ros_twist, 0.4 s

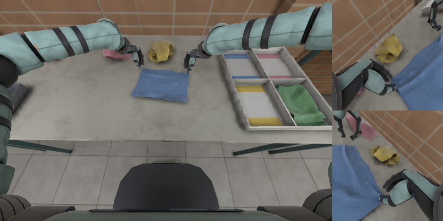R 635 -105 50, -15 18 -97, 96 26 -10, 18, tips 13 24 104, 18 55 105, 4 55 105. L 658 129 52, -14 -18 -97, -97 24 10, 16, tips 12 -25 105, 17 -53 105, 3 -54 105. Base. Head 0 49. Camera 195 0 448, 46 0 -89, 0 -100 0

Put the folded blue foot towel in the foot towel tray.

right_twist: {linear: {x: -0.013, y: -0.004, z: 0.048}, angular: {x: -0.05, y: -0.09, z: 0.21}}
right_gripper: {position: 0.044}
right_thumb: {thumb_x: 0.000, thumb_y: -0.027, thumb_z: 0.000}
right_index: {index_x: 0.000, index_y: 0.024, index_z: 0.000}
right_middle: {middle_x: 0.000, middle_y: 0.026, middle_z: 0.000}
left_twist: {linear: {x: 0.002, y: 0.003, z: 0.045}, angular: {x: 0.05, y: -0.08, z: -0.21}}
left_gripper: {position: 0.044}
left_thumb: {thumb_x: 0.000, thumb_y: 0.030, thumb_z: 0.000}
left_index: {index_x: 0.000, index_y: -0.028, index_z: 0.000}
left_middle: {middle_x: 0.000, middle_y: -0.029, middle_z: 0.000}
cmd_vel: {linear: {x: 0.000, y: 0.000}, angular: {z: 0.000}}
head: {pan: 0.00, tilt: 0.00}
